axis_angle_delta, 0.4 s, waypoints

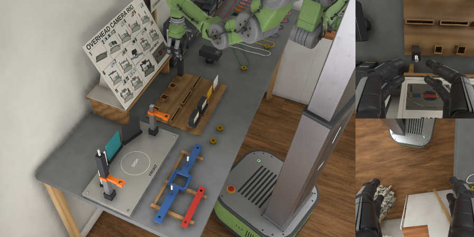R 85 -369 191, 0 0 -100, 98 17 0, 126, tips 18 -74 147, 18 74 147, -18 74 147, -18 -74 147. L 576 84 154, 0 0 -100, -31 95 0, 40, tips 19 28 147, 18 -28 147, -18 -28 146, -18 28 147. Base. Camera -328 1052 1133, 46 -50 -73, -73 -68 0

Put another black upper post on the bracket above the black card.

right position: 0.0 0.0 0.0; rotation: -0.89 -0.46 -0.03 0.1; middle: 0.0 0.0 0.0; ring: 0.0 0.0 0.0
left position: 0.1 0.2 -2.7; rotation: -0.04 0.11 -0.99 0.5; gripper: 4.0; thumb: 0.0 0.1 0.0; index: 0.0 0.0 0.0; middle: 0.0 0.1 0.0; ring: 0.0 -0.1 0.0
base: 0.0 0.0 0.0
